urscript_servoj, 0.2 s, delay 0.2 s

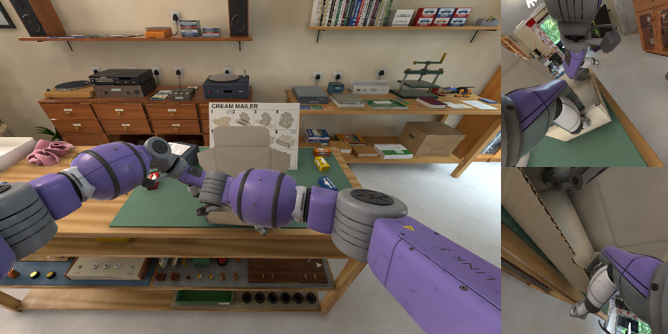R joints 87 4 -88 74 32 -109 62, 510 -42 891, -25 -56 -79, 97 -19 -18, 51, tips 15 2 124, 13 93 125, 7 44 74, -10 41 66. L joints 91 34 -82 58 122 -65 -81, 565 135 904, 1 -11 -99, 0 99 -11, 0, tips 15 -40 123, 16 -57 124, 6 -45 63, -10 -43 55. Torso joints 471. Base. Head 0 38. Camera 153 0 1372, 79 0 -62, 0 -100 0
servoj([1.5271, 0.0673, -1.5405, 1.2842, 0.5632, -1.8990, 1.0847]) # right
rq_move(119) # right
set_thumb([0.015, 0.002, 0.124]) # right
set_index([0.013, 0.093, 0.125]) # right
set_middle([0.007, 0.044, 0.074]) # right
set_ring([-0.010, 0.041, 0.066]) # right
servoj([1.5951, 0.6009, -1.4372, 1.0051, 2.1295, -1.1413, -1.4178]) # left
rq_move(255) # left
set_thumb([0.015, -0.040, 0.123]) # left
set_index([0.016, -0.057, 0.124]) # left
set_middle([0.006, -0.045, 0.063]) # left
set_ring([-0.010, -0.043, 0.055]) # left
set_torso([0.471])
set_base([0.000, 0.000, 0.0000])
set_head([0.0013, 0.6635])

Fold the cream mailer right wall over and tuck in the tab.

servoj([1.4835, 0.2779, -1.4404, 1.6186, 0.5120, -1.8068, 1.2409]) # right
set_thumb([0.015, 0.003, 0.125]) # right
set_index([0.014, 0.092, 0.125]) # right
set_middle([0.007, 0.043, 0.075]) # right
set_ring([-0.010, 0.041, 0.065]) # right
servoj([1.5909, 0.5962, -1.4401, 0.9956, 2.1265, -1.1415, -1.4230]) # left
set_thumb([0.020, -0.072, 0.106]) # left
set_index([0.025, -0.017, 0.096]) # left
set_ring([-0.010, -0.042, 0.056]) # left
set_base([0.000, 0.000, -0.0003])
set_head([-0.0009, 0.6635])
